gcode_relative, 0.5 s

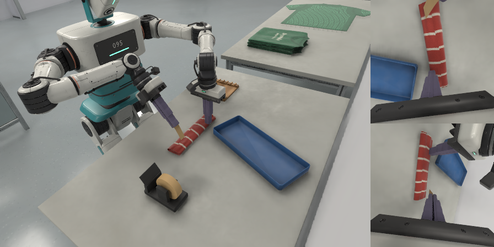R 537 -78 107, 66 7 -74, 74 8 67, 1. L 560 87 28, 0 1 -100, -99 -11 0, 0. Base. Camera 1065 -519 659, -57 53 -63, 73 68 -8

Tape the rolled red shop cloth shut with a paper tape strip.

T1 G91 G1 X-3.9 Y55.7 Z-23.2 A0.0 B0.0 C0.0 S0.0
